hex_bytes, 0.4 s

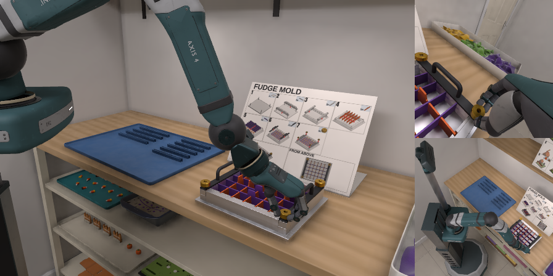R 174 395 637, 13 96 25, 90 0 -44, 16, tips 10 32 123, 22 64 126, 6 61 124. Base. Camera 1309, 0 33 95, 100 0 0

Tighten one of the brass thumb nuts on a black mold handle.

7FF7F98007EA85986AFFF80E8028008017F17F2800800800800800800
